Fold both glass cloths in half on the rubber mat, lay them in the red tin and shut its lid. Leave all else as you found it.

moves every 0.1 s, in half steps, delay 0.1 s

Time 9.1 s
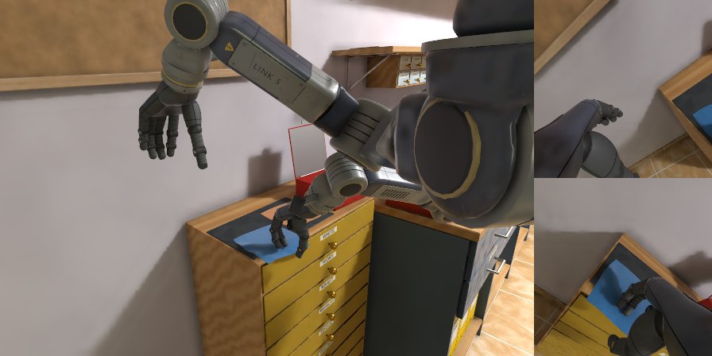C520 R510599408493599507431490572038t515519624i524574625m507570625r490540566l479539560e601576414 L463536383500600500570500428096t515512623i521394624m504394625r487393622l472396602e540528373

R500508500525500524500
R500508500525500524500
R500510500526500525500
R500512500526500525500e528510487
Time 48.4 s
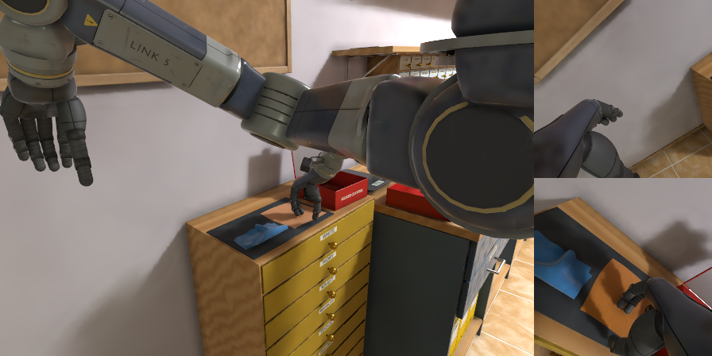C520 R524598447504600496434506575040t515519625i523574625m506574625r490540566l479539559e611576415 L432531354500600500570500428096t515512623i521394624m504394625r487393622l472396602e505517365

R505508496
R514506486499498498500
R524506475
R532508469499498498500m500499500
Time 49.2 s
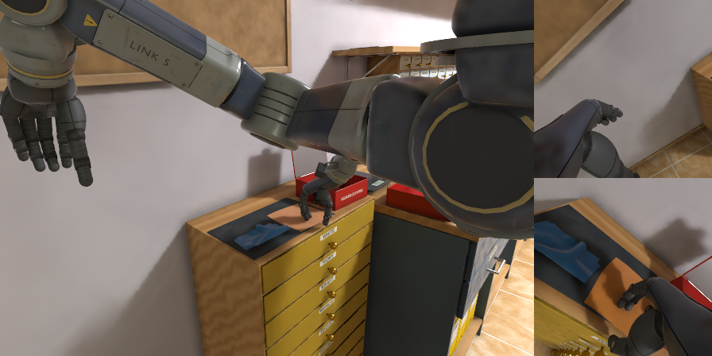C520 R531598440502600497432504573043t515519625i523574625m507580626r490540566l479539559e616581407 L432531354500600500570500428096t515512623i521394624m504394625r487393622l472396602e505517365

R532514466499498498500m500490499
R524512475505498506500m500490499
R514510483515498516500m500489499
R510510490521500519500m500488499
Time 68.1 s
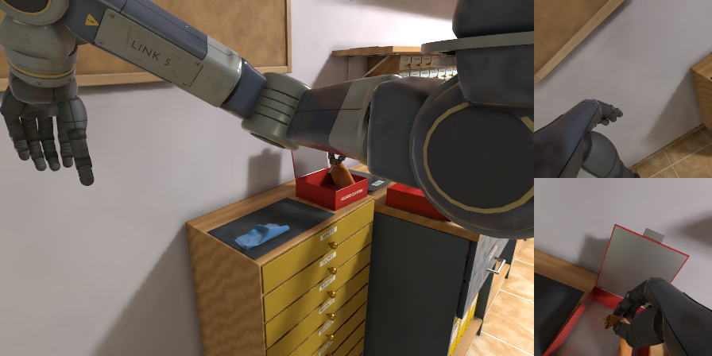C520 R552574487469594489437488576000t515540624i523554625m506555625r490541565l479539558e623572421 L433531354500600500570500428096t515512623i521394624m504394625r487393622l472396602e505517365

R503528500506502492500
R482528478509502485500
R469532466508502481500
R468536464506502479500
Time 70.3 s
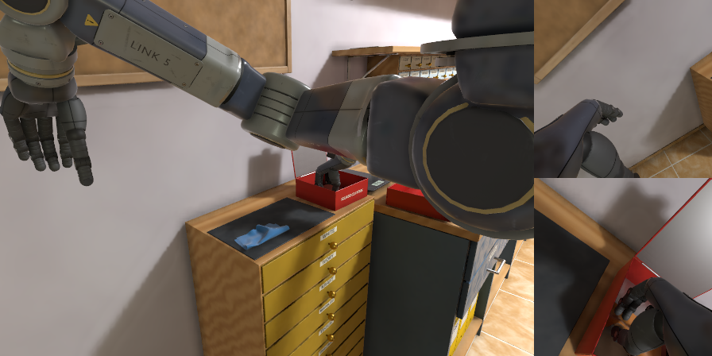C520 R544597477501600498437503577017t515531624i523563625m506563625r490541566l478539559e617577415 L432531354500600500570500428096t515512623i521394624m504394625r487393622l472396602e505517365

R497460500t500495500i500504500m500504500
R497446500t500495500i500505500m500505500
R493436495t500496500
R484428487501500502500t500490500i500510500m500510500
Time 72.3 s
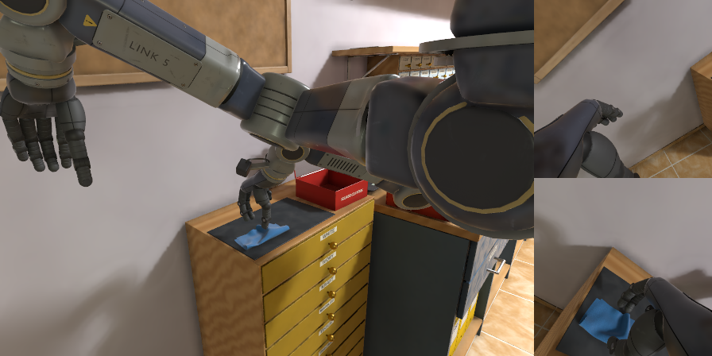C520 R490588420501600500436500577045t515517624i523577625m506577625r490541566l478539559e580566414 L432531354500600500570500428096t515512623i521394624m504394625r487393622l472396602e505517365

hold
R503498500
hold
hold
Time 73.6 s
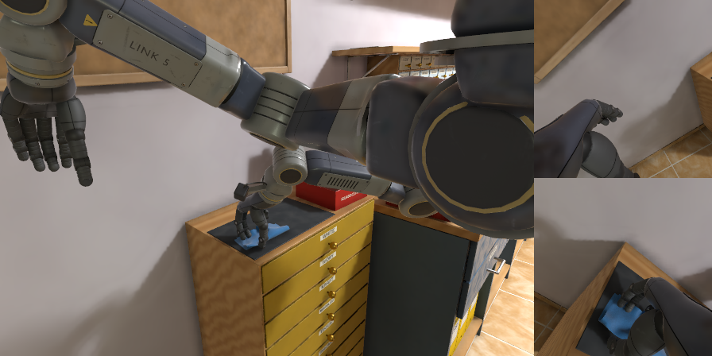C520 R488598417500600500434500575044t515517624i523576625m506577625r490541566l478539559e581569410 L432531354500600500570500428096t515512623i521394624m504394625r487393622l472396602e505517365

R500504503i500499500m500499500
R498504504t500506499i500497500m500497499r500500498l501500499
R498504504t501511499i500496500m500496499r500500497l501500497
R498504504t501513498i500495500m500495499e499494508
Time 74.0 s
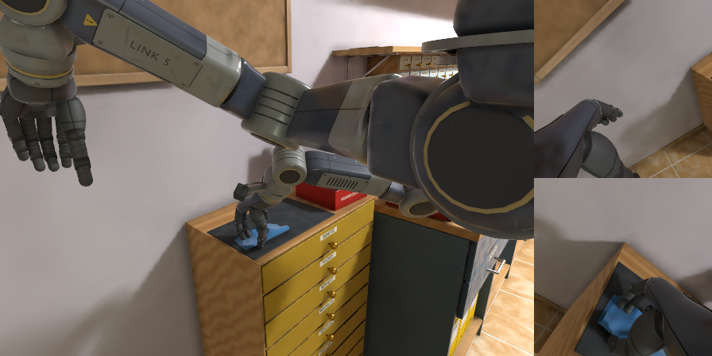C520 R488598418500600500434500575039t515520624i523574625m506574625r490541565l479539559e581569411 L432531354500600500570500428096t515512623i521394624m504394625r487393622l472396602e505517365

R498504504t501510498i500495499m500495499r500500497l500500497
R500504503t500507499i500495500m500495500r500500497
R500502503t500505499m500496500l500501498
R500502503t500504500i500496500m500496500r500500497l501501498
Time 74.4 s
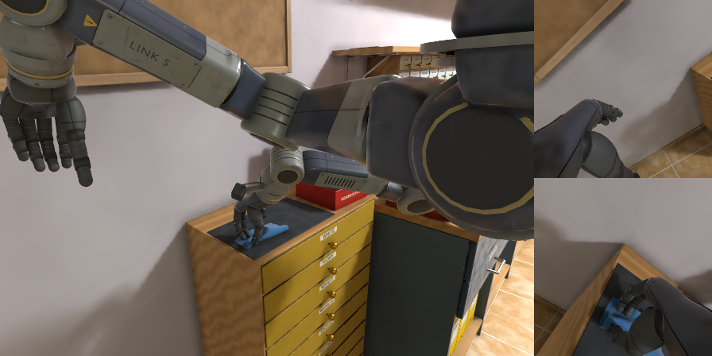C520 R487598419500600501434499575019t516533622i523567624m506568624r490541561l479539555e580568412 L432531354500600500570500428096t515512623i521394624m504394625r487393622l472396602e505517365

R500502503t500504499i500496499m500496499l500501498
R500502503t500504499i500496499m500496499r500501497l500501498
R500500503m500497500l500501498
R500500503t500502500i500497500
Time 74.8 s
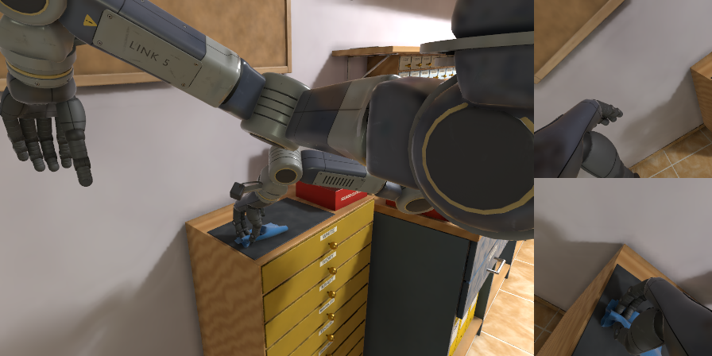C520 R486599420500600500434500575010t516538621i523563624m506563623r490541558l479541553e580567412 L432531354500600500570500428096t515512623i521394624m504394625r487393622l472396602e505517365

R500498503t500502500m500498500r499501499l500501499
R500498503t500503500i500498500m500498500
R498498504i500498500m500498500r499501499
Rt500504499i500498500m500498500r500501499
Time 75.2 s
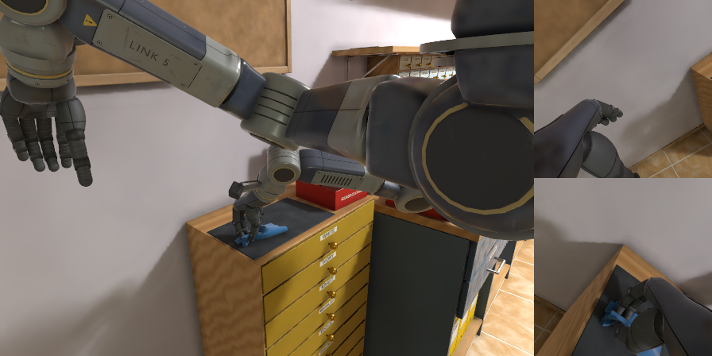C520 R485598421500600500434500575005t516539622i523560624m506560623r490542557l478542551e579566412 L432531354500600500570500428096t515512623i521394624m504394625r487393622l472396602e505517365

Ri499497500m500498500
Rt500503499m500498500
Rt500503500i500497500m500498500
hold
Rt501504499i500497499m500497499
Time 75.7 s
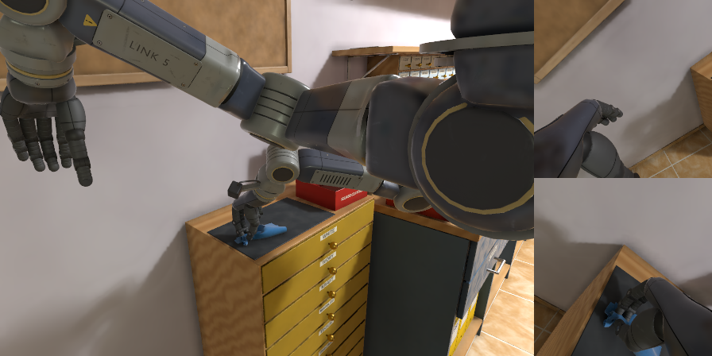C520 R485598421500600500434500575000t516542622i523557624m506557624r490543556l478542551e579566412 L432531354500600500570500428096t515512623i521394624m504394625r487393622l472396602e505517365

Rt501505499
Ri499497499m500497499
R502496499
R503486500498498501500m500497499
R505474503498498504500i500496499m500496499
R512458508496500511500t501506498
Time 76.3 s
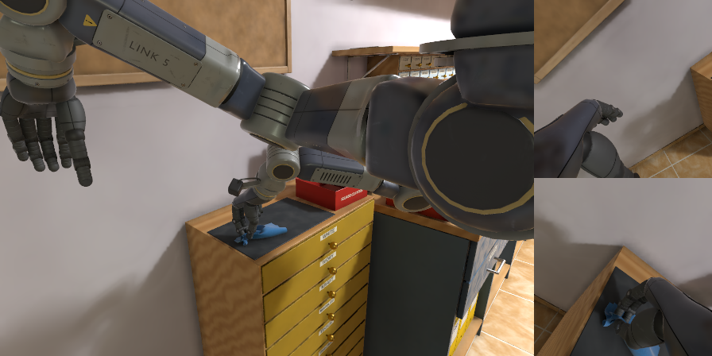C520 R485596422499600500434500575000t516542622i523557624m506556624r490543556l478542551e579566413 L432531354500600500570500428096t515512623i521394624m504394625r487393622l472396602e505517365

R517446512493500516500
R524436517489500522500i499496499
R528426518487500526500
R529412520487498526500m500496499e529500520
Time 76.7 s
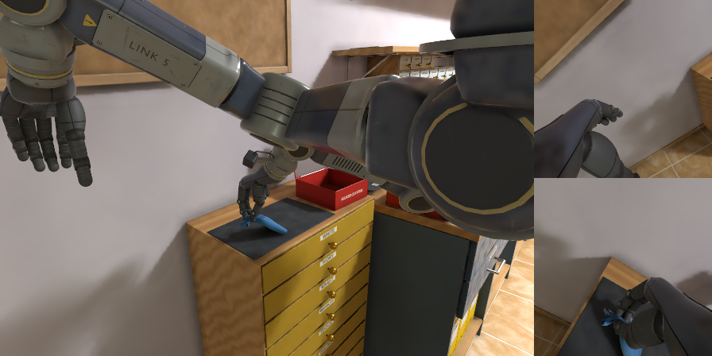C520 R488584424486599493434496575000t516542623i523557624m506556624r490543556l478542551e584568414 L432531354500600500570500428096t515512623i521394624m504394625r487393622l472396602e505517365

R528404521489498522500
R526410520491498518500i500495499
R520426515493498516500t500508497
R512458508
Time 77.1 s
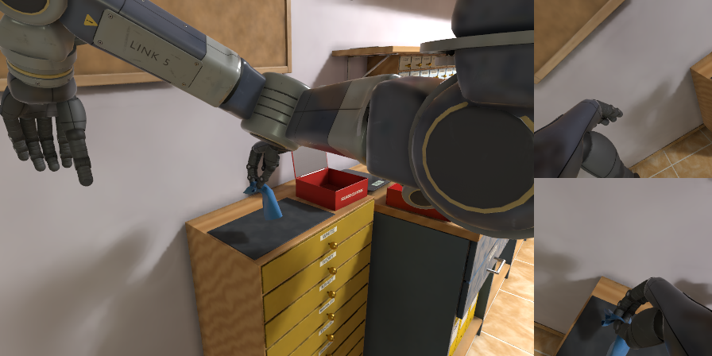C520 R494563429469594485434490575000t516542623i524556625m506555624r490543556l478542551e589567419 L432531354500600500570500428096t515512623i521394624m504394625r487393622l472396602e505517365

Rm499496498
hold
hold
hold
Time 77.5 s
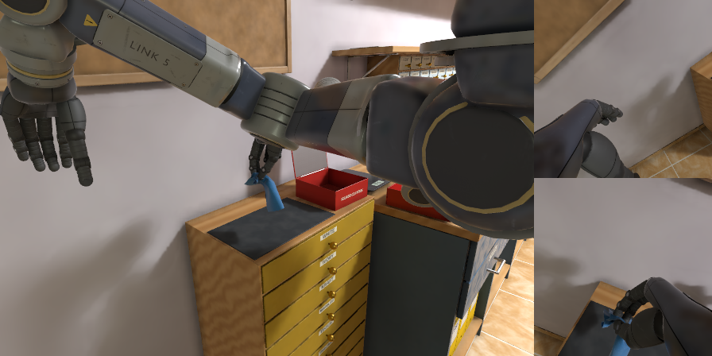C520 R494561429468594485434490575000t516542623i524556625m506555624r490543556l478542551e589566419 L432531354500600500570500428096t515512623i521394624m504394625r487393622l472396602e505517365

hold
hold
hold
hold
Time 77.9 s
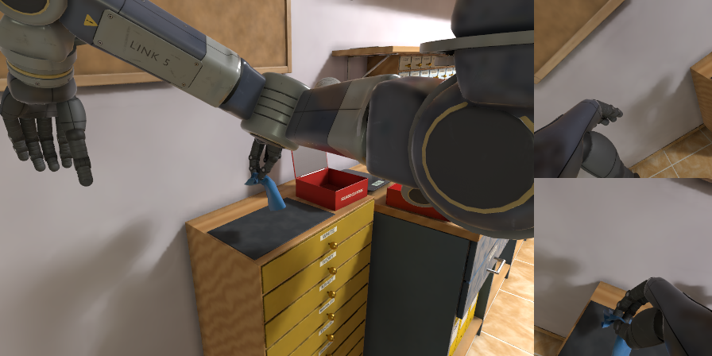C520 R494561429468594485434490575000t516542623i524556625m506555624r490543556l478542551e589566419 L432531354500600500570500428096t515512623i521394624m504394625r487393622l472396602e505517365

hold
hold
hold
hold
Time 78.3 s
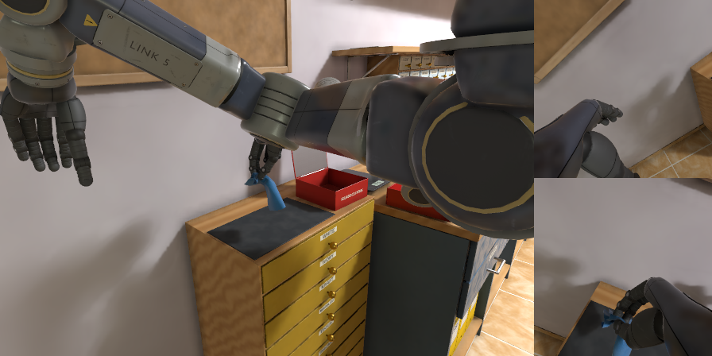C520 R494562429468594485434490575000t516542623i524556625m506555624r490543556l478542551e589566419 L432531354500600500570500428096t515512623i521394624m504394625r487393622l472396602e505517365

hold
hold
hold
hold
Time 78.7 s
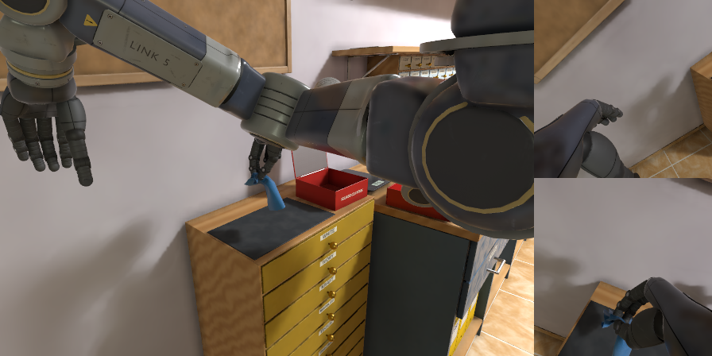C520 R494562429468594485434490575000t516542623i524556625m506555624r490543556l478542551e589566419 L432531354500600500570500428096t515512623i521394624m504394625r487393622l472396602e505517365

hold
hold
hold
hold
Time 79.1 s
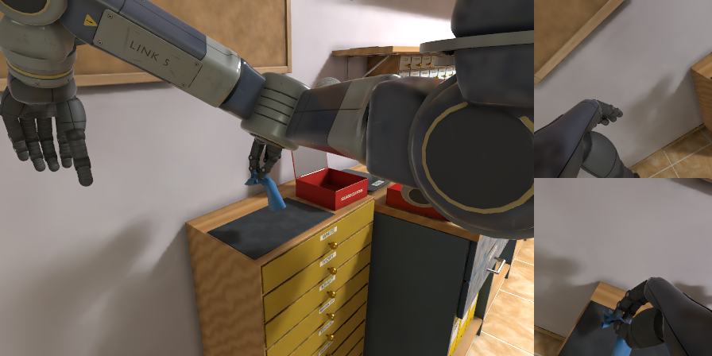C520 R494562429468594485434490575000t516542623i524556625m506555624r490543556l478542551e589566419 L432531354500600500570500428096t515512623i521394624m504394625r487393622l472396602e505517365

hold
hold
hold
hold
hold
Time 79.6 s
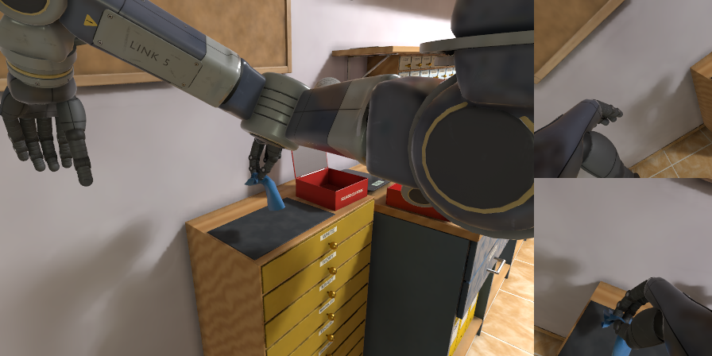C520 R494562429468594485434490575000t516542623i524556625m506555624r490543556l478542551e589566419 L432531354500600500570500428096t515512623i521394624m504394625r487393622l472396602e505517365

hold
R504498502
R518494519501500502500
R534492539504502502500
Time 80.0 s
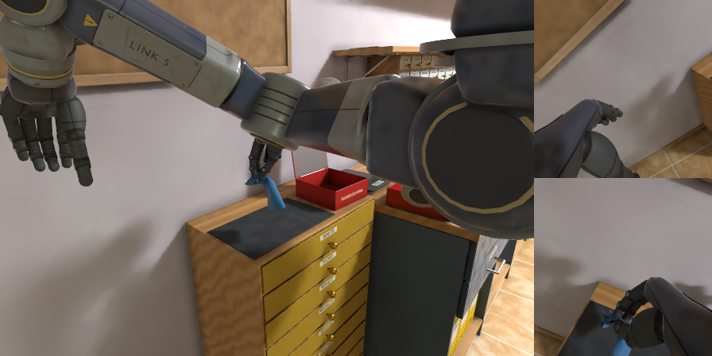C520 R495561431468594485434489575000t516542623i524556625m506555624r490543556l478542551e590567420 L432531354500600500570500428096t515512623i521394624m504394625r487393622l472396602e505517365

R551490559504502502500
R561488571504502502500e542502517
R562486576506502501500
R562486576506502501500
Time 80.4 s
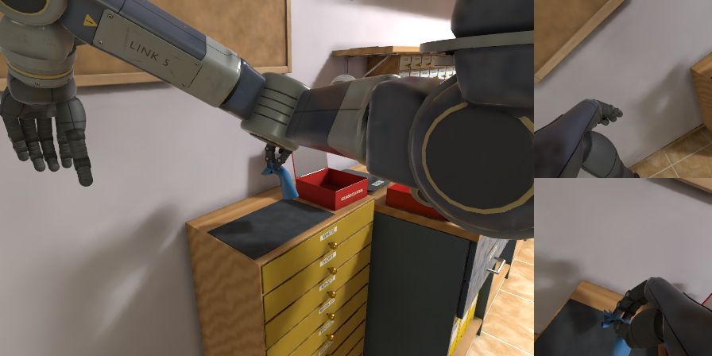C520 R507559446467594489436486575000t516542623i524556625m506555624r490543556l478542551e598568423 L432531354500600500570500428096t515512623i521394624m504394625r487393622l472396602e505517365

R562486576506502501500
R564488575506504501500
R562490576507504502500
R562494576507502502500
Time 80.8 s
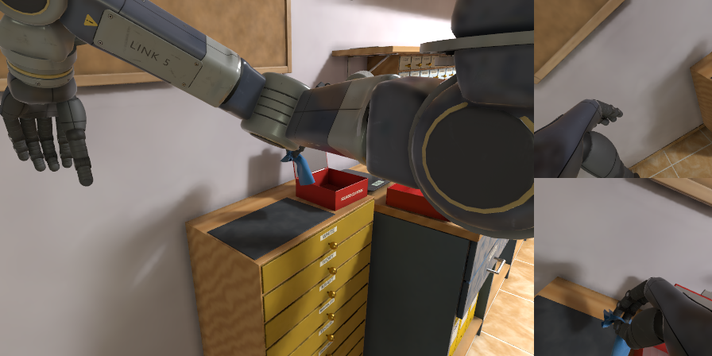C520 R520556463466594494437482576000t516542623i524556625m506555624r490543556l478542551e606568424 L432531354500600500570500428096t515512623i521394624m504394625r487393622l472396602e505517365

R562508576507502502500e539502504
R559522576507502505500
R557534572508500506500
R554542569508500506500
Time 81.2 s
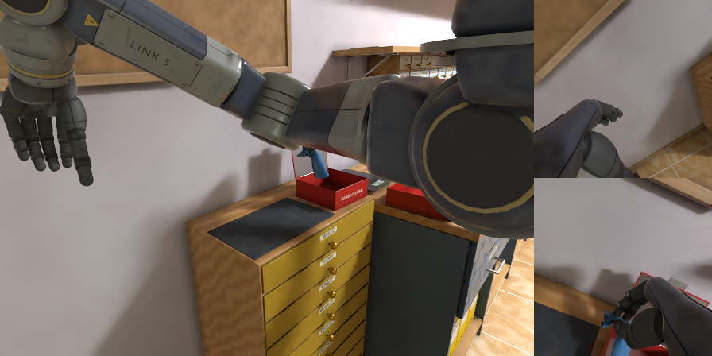C520 R531560478463593498439477576000t516542623i524556625m506555624r490543556l478542551e612569424 L432531354500600500570500428096t515512623i521394624m504394625r487393622l472396602e505517365

R550546565506500508500
R548544559505500506500
R542540548507500502500
R536536538504502499500
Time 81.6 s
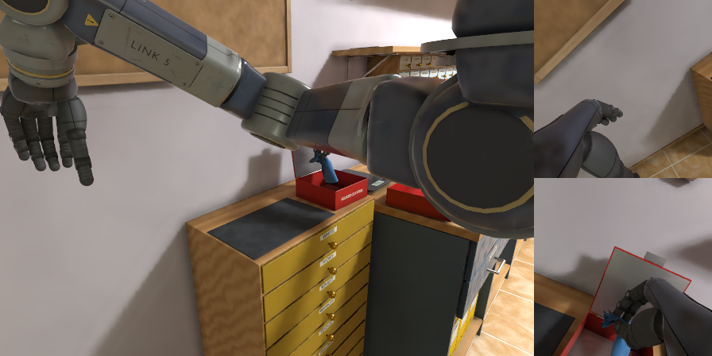C520 R542569493459591502439471574000t516542623i524556625m506555624r490543556l478542551e618572421 L432531354500600500570500428096t515512623i521394624m504394625r487393622l472396602e505517365

R530532527503502497500
R522528518505502496500
R500526497505504493500
R479526478505504488500
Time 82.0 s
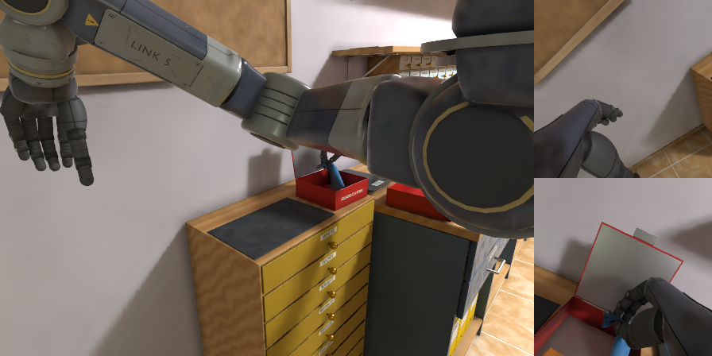C520 R547577499461592505440470574000t516542623i524556625m506555624r490543556l478542551e620574419 L432531354500600500570500428096t515512623i521394624m504394625r487393622l472396602e505517365

R469530466504504483500e493510488
R470536463506504482500e493510485
R472540463509506482500
R475540466509506482500
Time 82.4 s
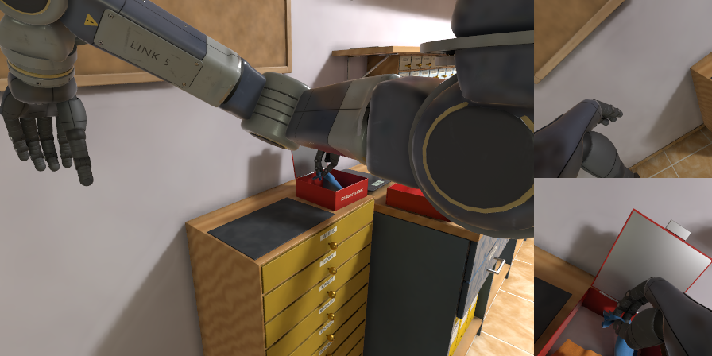C520 R541586491474596512439475575000t516542623i524556625m506555624r490543556l478542551e618577414 L432531354500600500570500428096t515512623i521394624m504394625r487393622l472396602e505517365

R480540472506504485500
R485536476504502489500
R491534479504502489500
R490528482502502490500
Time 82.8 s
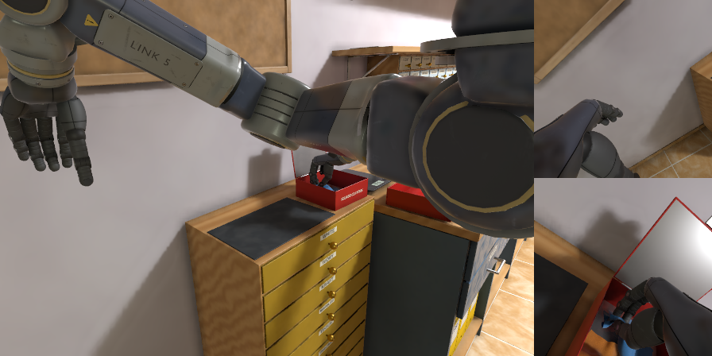C520 R538593487483597515439478576000t516542623i524556625m506555624r490543556l478542551e616579411 L432531354500600500570500428096t515512623i521394624m504394625r487393622l472396602e505517365

R495516488
hold
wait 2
Rt500507498m500497499r500500501
Rt500500499i499500500m501501500r500498503l501498503
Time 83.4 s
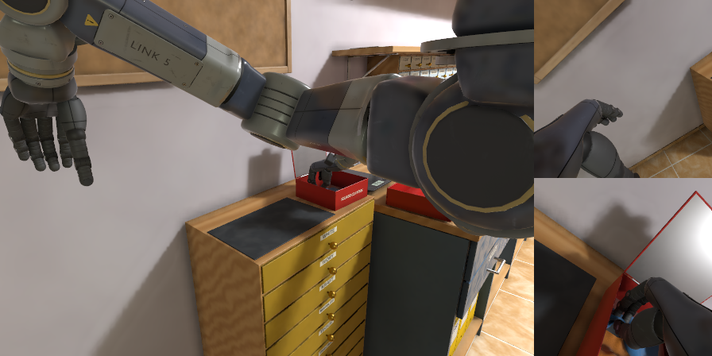C520 R537597485487598516438479576000t516542623i524556625m506555624r490543556l478542551e616580409 L432531354500600500570500428096t515512623i521394624m504394625r487393622l472396602e505517365

Rt499492501i500505500m501506501r500499505l501498506
Rt499490502i500507501m500507501r500499505l501498507
Rt499491502
Rr500500502l500499503
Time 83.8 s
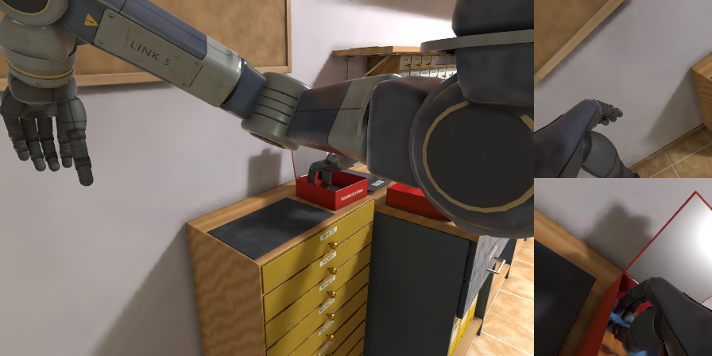C520 R537597485487598516438479576012t515534624i524561625m506561625r490541562l479540557e616580409 L432531354500600500570500428096t515512623i521394624m504394625r487393622l472396602e505517365

Rm500501500r500500502
Rr500500502
R502490499t500497500i500503500m500503500r500500502
R503472497
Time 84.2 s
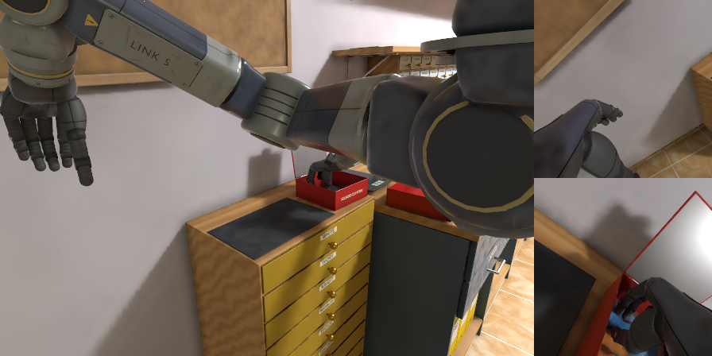C520 R537596485487598516438479576016t515531625i524563626m506563625r490541564l479539559e616580409 L432531354500600500570500428096t515512623i521394624m504394625r487393622l472396602e505517365

R509454495t500493500i500507500m500507500r500499501
R518444493499500498500r500499501
R531430493496500495500
R545416492495500494500
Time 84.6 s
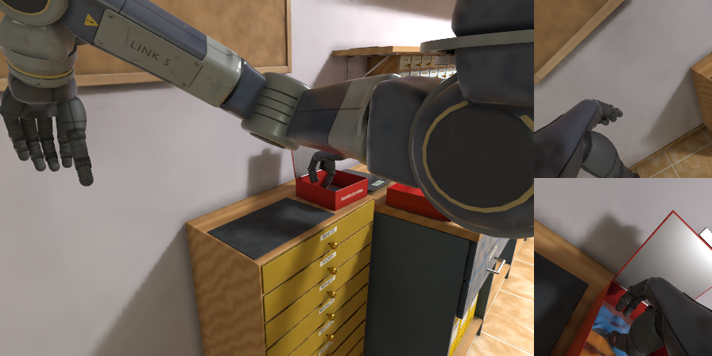C520 R540586484487598515438480576030t515524625i524569626m506569625r490540566l479539559e615579412 L432531354500600500570500428096t515512623i521394624m504394625r487393622l472396602e505517365

R545416492495500497500e510472541
R538432492495500497500
R525454495
R510478497
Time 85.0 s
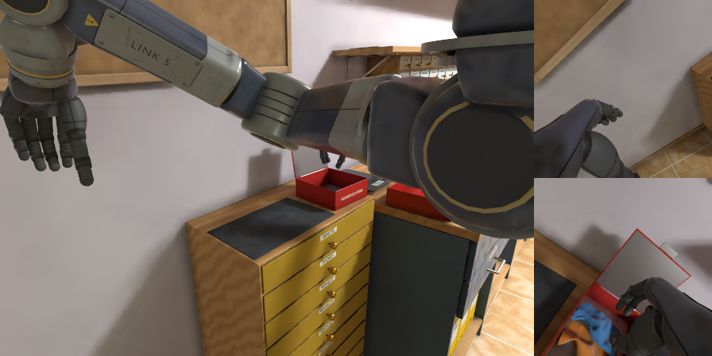C520 R549570483490599512438484577031t514524625i524570626m506570625r490540566l479539559e617574419 L433531354500600500570500428096t515512623i521394624m504394625r487393622l472396602e505517365

hold
hold
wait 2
R496474508503500503500
R490446519508500506500
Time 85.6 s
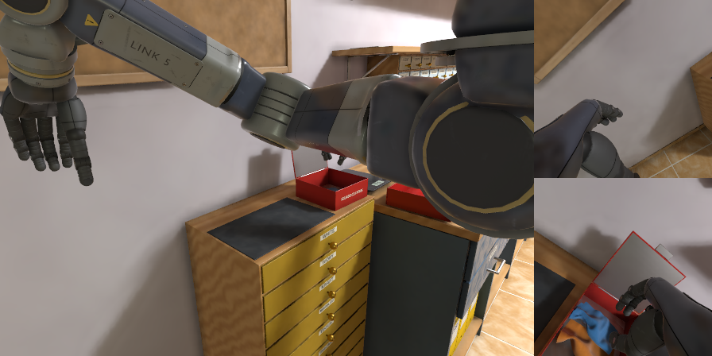C520 R549569483491599512438485577031t514524625i524570626m506570625r490540566l479539559e617573420 L432531354500600500570500428096t515512623i521394624m504394625r487393622l472396602e505517365

R484424528513498510500
R481412534515500511500
R479406538516500513500
R476412540516500513500
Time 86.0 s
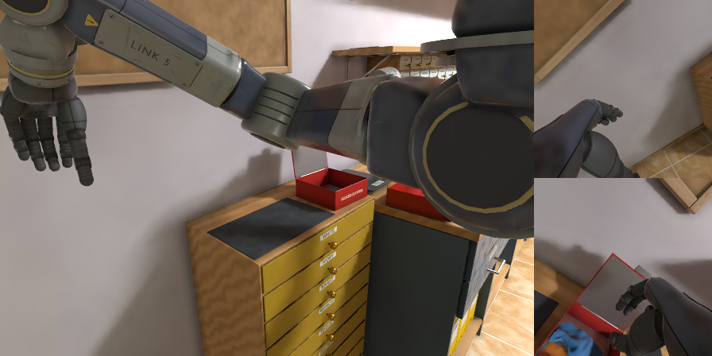C520 R546554489484597520439475575031t514524625i524570626m506570625r490540566l479539559e614566428 L432531354500600500570500428096t515512623i521394624m504394625r487393622l472396602e505517365

R471430544509500508500e482448538
R466448546
R461468550
R461486547
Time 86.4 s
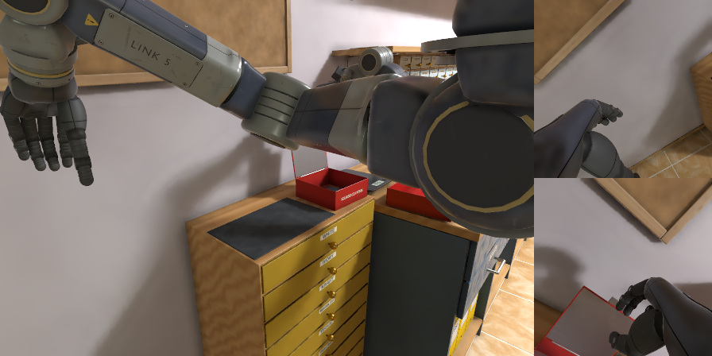C520 R538538501479594526440467573031t514524625i524570626m506570625r490540566l479539559e608552437 L432531354500600500570500428096t515512623i521394624m504394625r487393622l472396602e505517365

R468508539503500500500
R477524526t501506500i500494500m500496500
R492534506504500502500i500493500m500495500
R507534489504500505500t500505500m500495500
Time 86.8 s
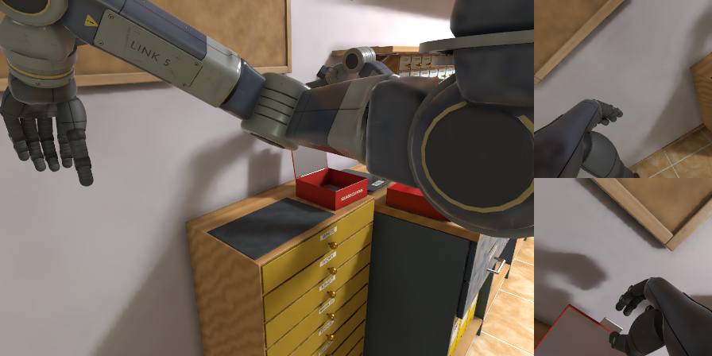C520 R531539509479594526440466573029t515525625i524569626m506569625r490540566l479539559e605549438 L432531354500600500570500428096t515512623i521394624m504394625r487393622l472396602e505517365

R524522473508500506500t500504499i500497499m500498499
R535508458511500507500t500508498i500496499m500497499r500500498l500500498
R544502446512502508500t500501500i500500499m500499500r500500501l501500500
R547506438513500513500t500498500i500501500r500500501l500500501
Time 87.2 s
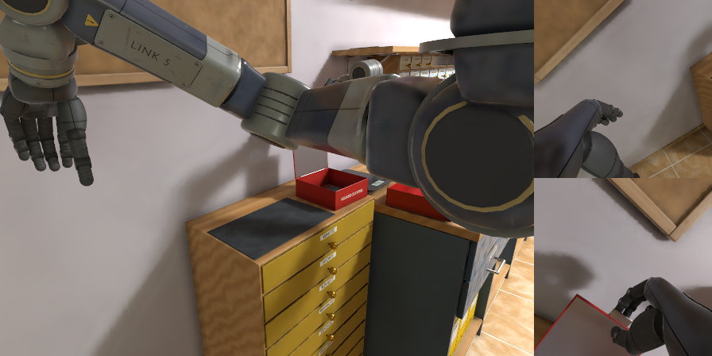C520 R535544504475592531442460571016t515532624i524562625m506564625r490540565l479539559e609559433 L432531354500600500570500428096t515512623i521394624m504394625r487393622l472396602e505517365

R551516433513500513500t500496501l500500501e542570435
R554524433516500513500e541570420
R552536434516500513500
R550544435516498513500
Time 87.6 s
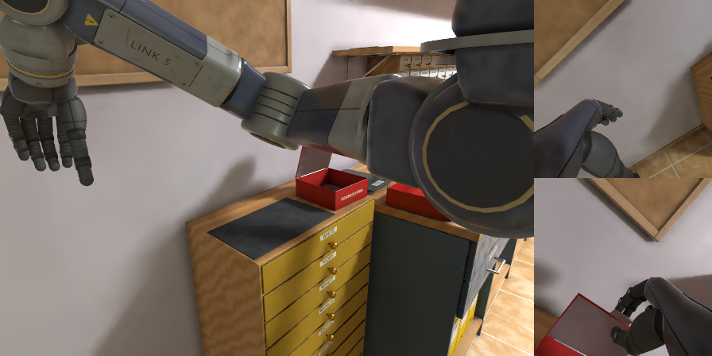C520 R547548489465583543447445565018t515530624i524563625m506564625r490540566l479539560e620579412 L432531354500600500570500428096t515512623i521394624m504394625r487393622l472396602e505517365

R547552441516498513500 L500500497
R544560446515500511500
R537562454513500510500
R528562462512500508500
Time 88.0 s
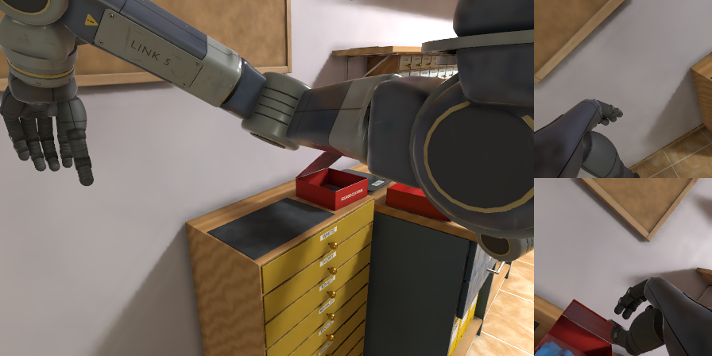C520 R557560477458574552453433558018t515530624i524563625m506564625r490540566l479539560e621589381 L432531354500600500570500428096t515512623i521394624m504394625r487393622l472396602e505517365

R521558472509500508500
R518554480508500506500
R514550486505500503500
R511546491504500502500
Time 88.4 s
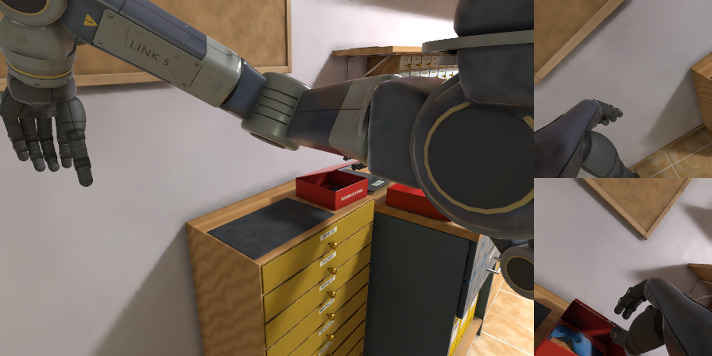C520 R561570472454568557457427553018t515530625i524563625m506564625r490540566l479539560e617589365 L432531354500600500570500428096t515512623i521394624m504394625r487393622l472396602e505517365

R506540492504500502500
R506538492503500503500
R505534493503500503500
R503530497504500502500
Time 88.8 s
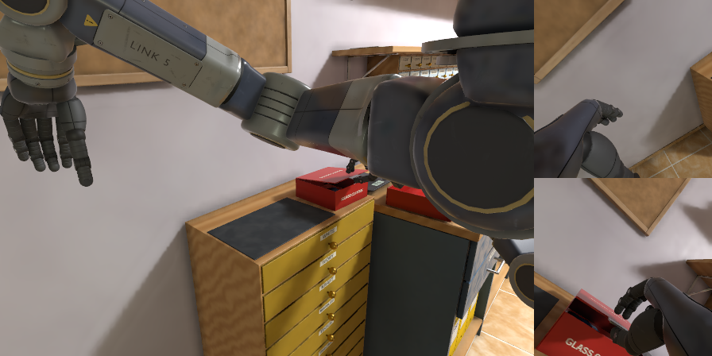C520 R562580471452566558459425551018t515530625i524563625m506564625r490540566l479539560e615588357 L432531354500600500570500428096t515512623i521394624m504394625r487393622l472396602e505517365

R502526499
R502524499501500502500
R502514499
hold
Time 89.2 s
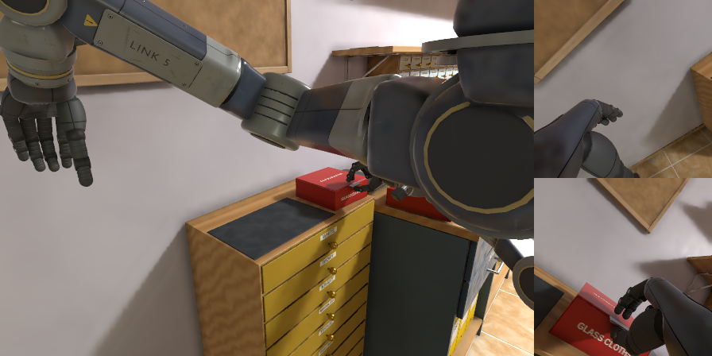C520 R562586471452564560460423550018t515530625i524563625m506564625r490540566l479539560e614588355 L432531354500600500570500428096t515512623i521394624m504394625r487393622l472396602e505517365

hold
R515496480
R529490463t500496500i500504500m500504500
R534474456t500489500i500511500m500511500
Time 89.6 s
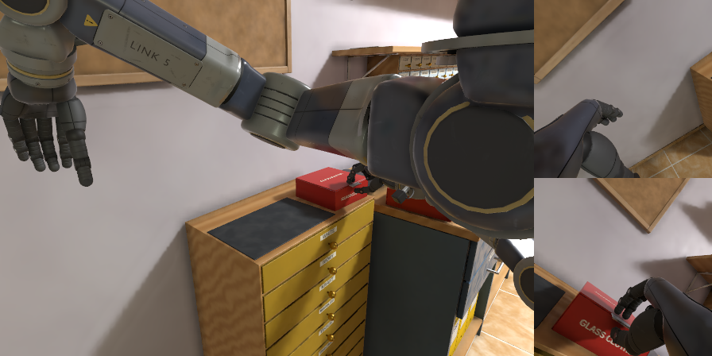C520 R563586469452564560460423550018t515530625i524563625m506564625r490540566l479539560e614587353 L432531354500600500570500428096t515512623i521394624m504394625r487393622l472396602e505517365

R532456461t500497500i500504500m500503500e480488470
R523446471493498495500t500492500i500508500m500508500e485496491
R515444480485498489500t500486500i500514500m500513500
R511446485479498484500t500478500i500522500m500522500
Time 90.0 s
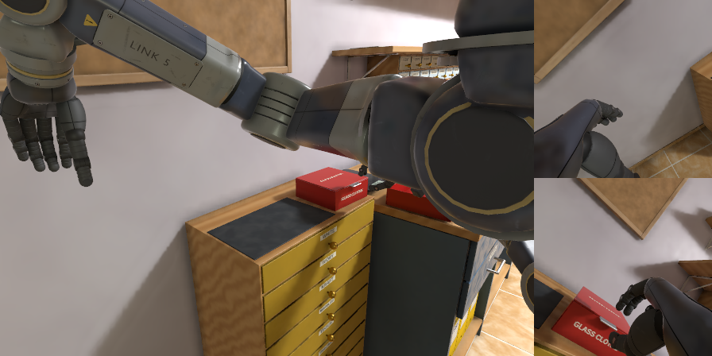C520 R570576460453567557457426552037t515521625i524573625m506573625r490540566l479539560e610585347 L432531354500600500570500428096t515512623i521394624m504394625r487393622l472396602e505517365

R511446488475500479500t500475500i500525500m500525500
R512448490475500479500t500478498i500518500m500522500
R512454490476502483500
R508472494484502490500i500505498
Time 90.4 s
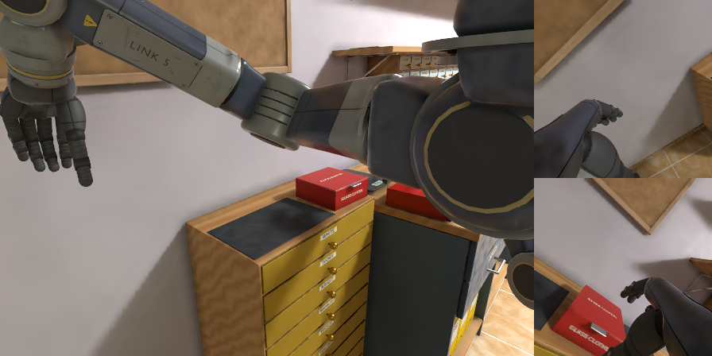C520 R572567458463581546448441562092t515494625i524601626m506601626r490540566l479539560e615589360 L432531354500600500570500428096t515512623i521394624m504394625r487393622l472396602e505517365

hold
hold
hold
hold
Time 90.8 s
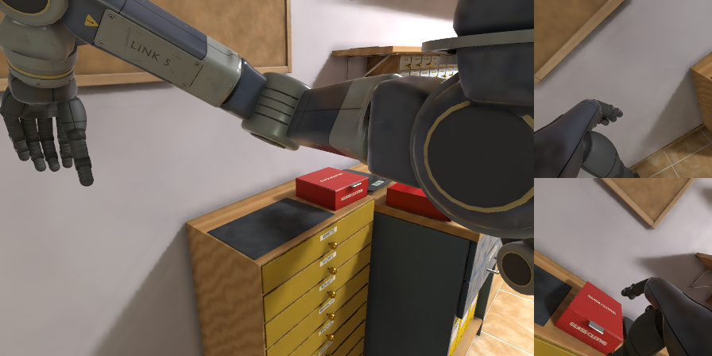C520 R573564457467585540446448566096t515488623i524602626m506606626r490540566l479539560e618590369 L432531354500600500570500428096t515512623i521394624m504394625r487393622l472396602e505517365

hold
hold
hold
hold
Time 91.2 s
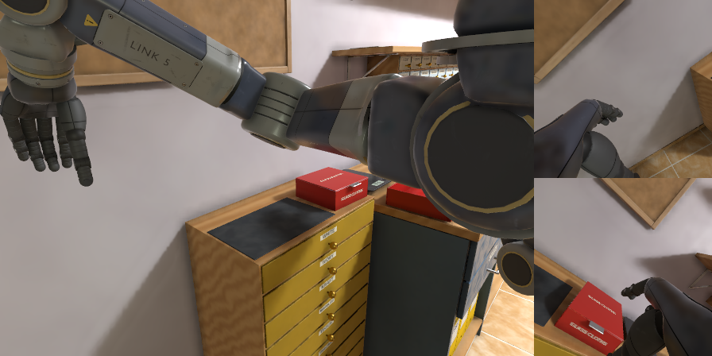C520 R573564457467585540446448566096t515488623i524602626m506606626r490540566l479539560e618590369 L432531354500600500570500428096t515512623i521394624m504394625r487393622l472396602e505517365

hold
hold
hold
